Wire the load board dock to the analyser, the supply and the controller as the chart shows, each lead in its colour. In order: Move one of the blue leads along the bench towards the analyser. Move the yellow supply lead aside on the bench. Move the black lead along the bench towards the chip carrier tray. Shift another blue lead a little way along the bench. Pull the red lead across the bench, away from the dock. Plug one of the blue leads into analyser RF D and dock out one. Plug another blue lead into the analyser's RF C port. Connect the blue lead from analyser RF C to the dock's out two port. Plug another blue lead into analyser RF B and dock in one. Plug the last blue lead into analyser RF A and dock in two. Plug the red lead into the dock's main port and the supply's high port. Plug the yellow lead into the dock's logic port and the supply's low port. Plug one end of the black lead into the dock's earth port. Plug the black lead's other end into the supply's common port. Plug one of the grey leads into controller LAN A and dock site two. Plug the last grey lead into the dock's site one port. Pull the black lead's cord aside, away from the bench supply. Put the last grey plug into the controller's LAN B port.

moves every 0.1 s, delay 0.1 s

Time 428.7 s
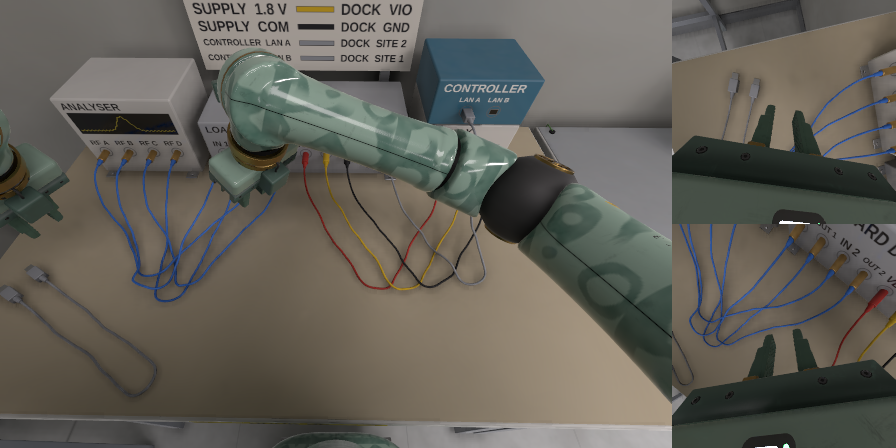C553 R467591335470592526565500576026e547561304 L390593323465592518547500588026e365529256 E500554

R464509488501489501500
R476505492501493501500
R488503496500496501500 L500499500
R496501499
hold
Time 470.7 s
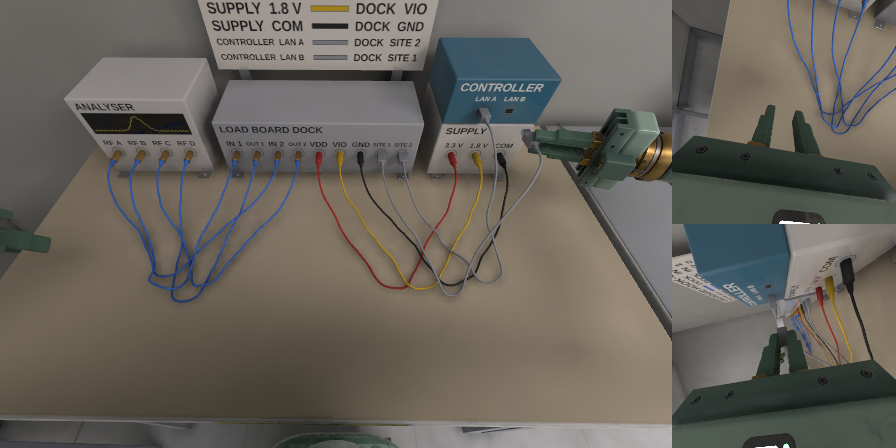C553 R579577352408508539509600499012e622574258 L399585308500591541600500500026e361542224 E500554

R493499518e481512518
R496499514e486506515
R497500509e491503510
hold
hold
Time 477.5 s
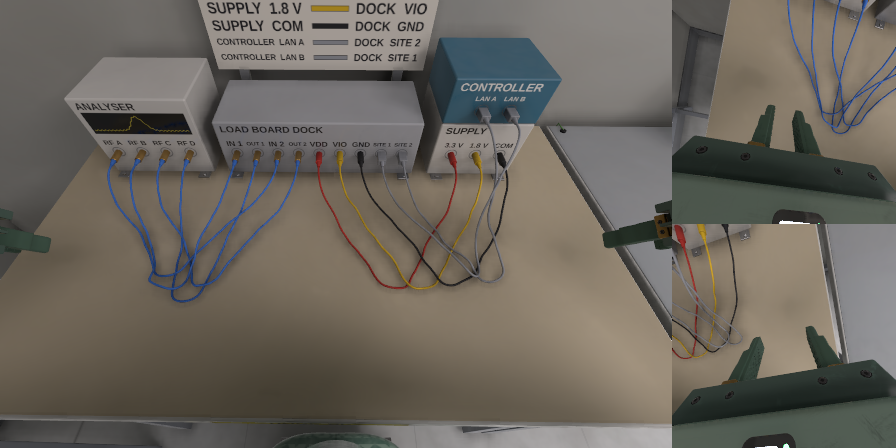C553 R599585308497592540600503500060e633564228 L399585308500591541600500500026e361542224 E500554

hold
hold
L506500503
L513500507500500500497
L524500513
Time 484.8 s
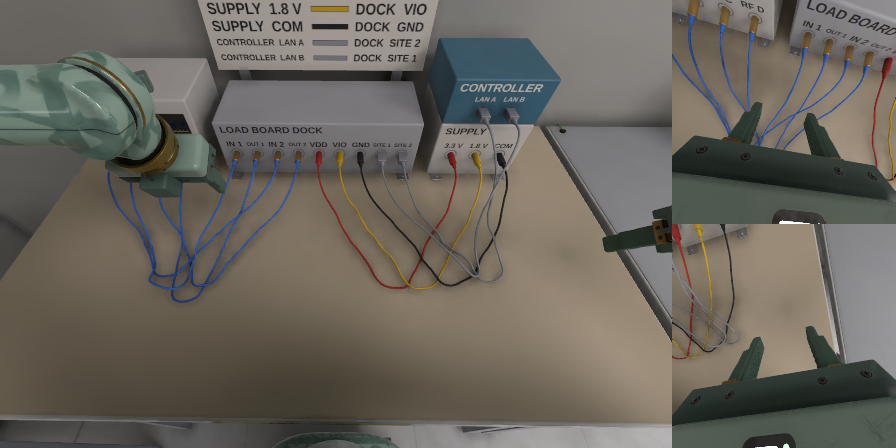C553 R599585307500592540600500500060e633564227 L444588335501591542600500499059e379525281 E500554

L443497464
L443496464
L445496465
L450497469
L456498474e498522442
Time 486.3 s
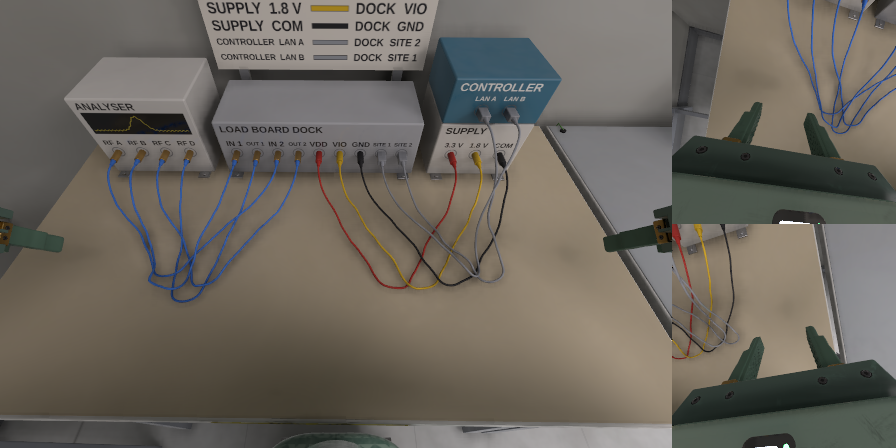C553 R599585307500592540600500500060e633564227 L399585308500591541600500499059e361542224 E500554

hold
L500499499
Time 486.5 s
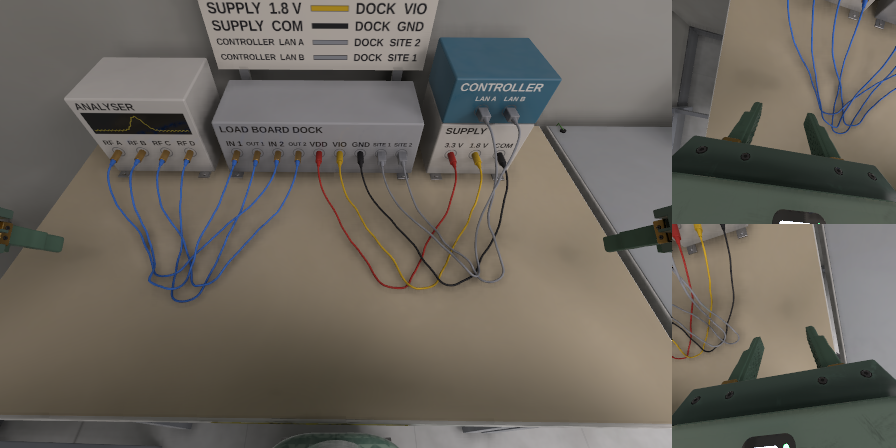C553 R599585307500592540600500500060e633564227 L399585308500591541600500499059e361542224 E500554

hold
hold
L500500500
done
